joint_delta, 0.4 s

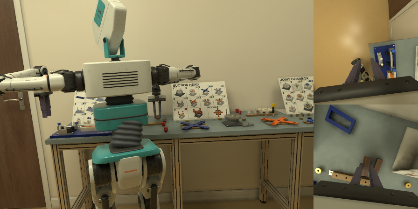R joints 87 64 -99 107 -95 79 -124, 430 -322 42, 0 0 -100, -21 -98 0, 24. L joints 82 93 -69 126 -82 99 -74, 311 403 167, 0 0 -100, 95 -31 0, 38. Torso joints 363. Base. Camera -1137 151 434, 94 -28 -18, -30 -95 -5

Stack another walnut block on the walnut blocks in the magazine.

R569483554559566599677476 L497501496501496494499500 T504 B500500500
